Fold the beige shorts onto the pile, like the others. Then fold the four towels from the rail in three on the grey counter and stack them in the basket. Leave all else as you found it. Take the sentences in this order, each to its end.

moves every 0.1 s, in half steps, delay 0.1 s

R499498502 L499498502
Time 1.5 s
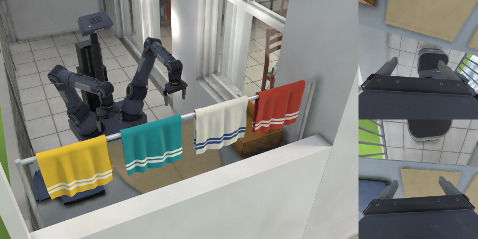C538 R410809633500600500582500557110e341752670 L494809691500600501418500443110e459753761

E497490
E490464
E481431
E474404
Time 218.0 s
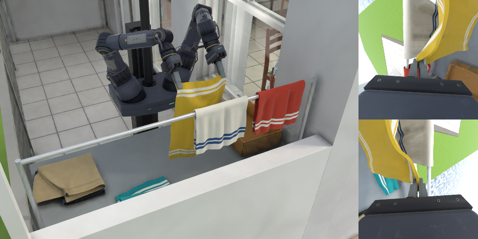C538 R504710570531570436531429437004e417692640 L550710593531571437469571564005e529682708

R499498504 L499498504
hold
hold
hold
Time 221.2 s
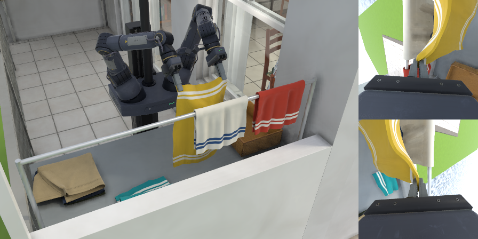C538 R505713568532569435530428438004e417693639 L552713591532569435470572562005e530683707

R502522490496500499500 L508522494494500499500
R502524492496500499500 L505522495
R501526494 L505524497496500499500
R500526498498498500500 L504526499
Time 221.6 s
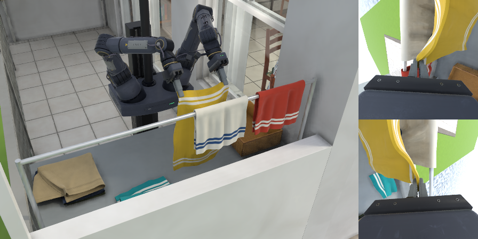C538 R505718566532568434530426439004e417693638 L553717589532568434470574560005e530683707

R498526501 L501528504499500498500
R495526505498500500500 L498526510
R493528513 L495526513
R491530518 L493530519
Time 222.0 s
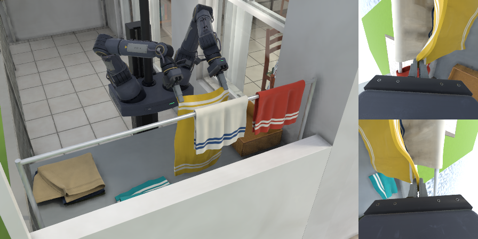C538 R505725566533567433530426440004e414693638 L553725590533567433471575560005e531682709

R489530520 L492532523
R488530522 L490530522
R488528522e483498504 L490528522
R488528522 L490530524502500500500
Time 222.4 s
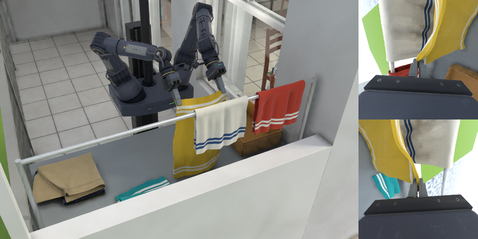C538 R502732571533567433530426440004e411692640 L551732595533567433471575560005e530681712

R488530524 L488530524
R487530526502500500500 L488530524
R487530528 L487530526502500500500
R489530528504500501500 L487530528504500501500
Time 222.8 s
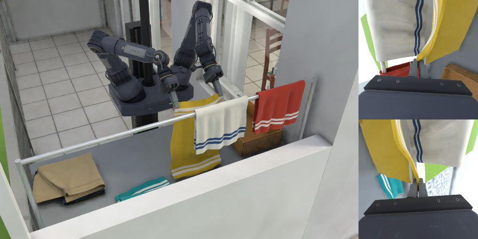C538 R500739575533567434530426439004e408690643 L549739600533568434470574561005e530680715

R489528528 L486528530504500501500
R486528530503500503500 L486528530503500503500
R484530531505500503500 L486528530505500503500
R484530529505500503500 L486530532506500501500
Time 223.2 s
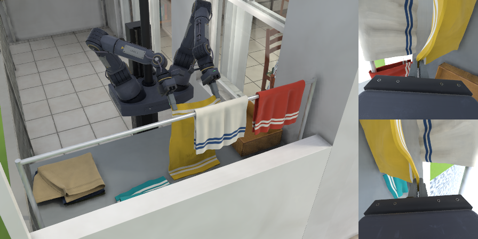C538 R497745581532570436531429437004e406689645 L546745605532570436468571563005e529679718

R484530531505500503500 L483530533506502501500
R485530533507500504500 L483530533505502503500
R485530533508500502500 L485530533507500504500
R483530533507500504500 L485530533508500502500
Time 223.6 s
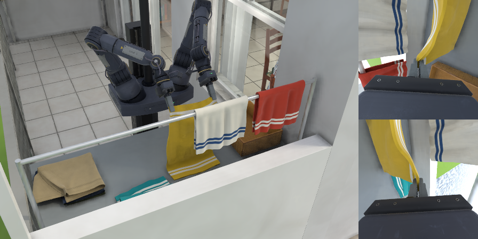C538 R494751587530573439532432434004e405688647 L543751611530573439468568565005e529679720

R483528533507500504500 L483530535508500502500
R485528535507500504500e491502502 L483530535507500504500
R483530535507500504500 L483530535509500504500
R483530535507500504500 L483530533509500504500
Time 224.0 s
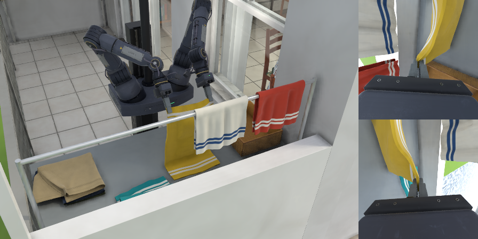C538 R490759595528578443534437430004e403688649 L539759619528577443466563569005e530679723

R483530533508500502500 L483530533507500504500
R485532533507498504500 L483532535507500504500
R485530533507500504500 L485532533507500504500
R485530533507500504500 L486532532507500504500
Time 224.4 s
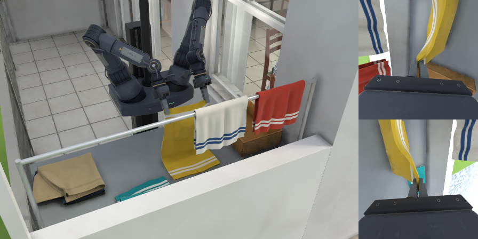C538 R487766602526581448536441427004e402687650 L536766626526581447464559572005e530679724

R484532531505500503500 L483532533507500504500
R484532531505500503500 L484530531507500504500
R486530532507500504500 L484530531508500502500
R486530530508500502500 L486532532508500502500
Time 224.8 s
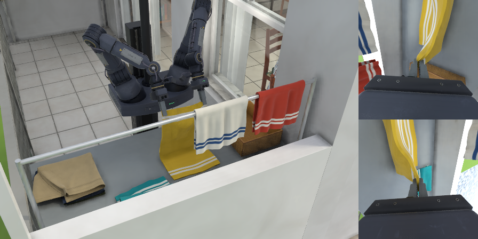C538 R484773608524584451537446425004e402687650 L533773632524584452463554575004e529679724

R484532531508500502500 L486532532507500504500
R484530531507500504500 L484530529507500504500
R486528530507500504500 L484528529507500504500
R486528530507500504500 L484530529507502504500
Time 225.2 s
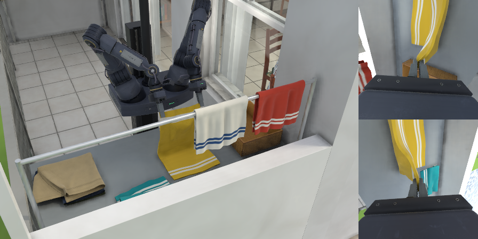C538 R481780614522587456538451422004e402687650 L530780638522587456461549578004e529679724

R486528530507500504500 L486530530507502504500
R486530530507500504500e501506486 L486528530507500504500
R487528528505500503500 L486526530507500504500
R487528528507500504500 L486528530507500504500
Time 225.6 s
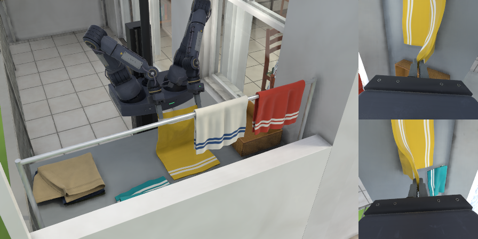C538 R478786620519590460540456420004e403688648 L527786644519590460460544580005e529679722

R487526528508500502500e510498501 L487528528507500504500
R487528528508500502500e519488513 L487528528507500504500
R487526526505500503500e526484521 L487526528507500504500
R489524526507500504500e528486521 L487524526507500504500
